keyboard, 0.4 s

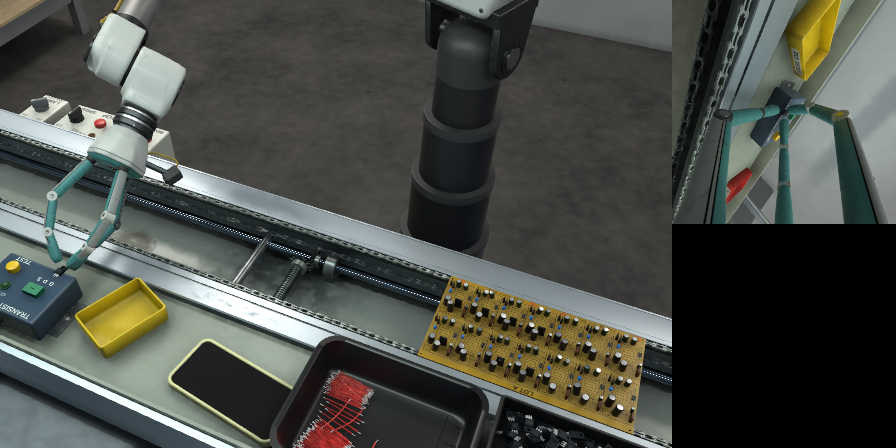R -379 682 614, -37 50 -78, -21 -87 -45, 16, tips 0 -15 200, 12 7 199, -12 7 199. Base. Camera 730, 0 71 71, 100 0 0

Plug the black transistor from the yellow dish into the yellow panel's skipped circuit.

> a2 f1 s2
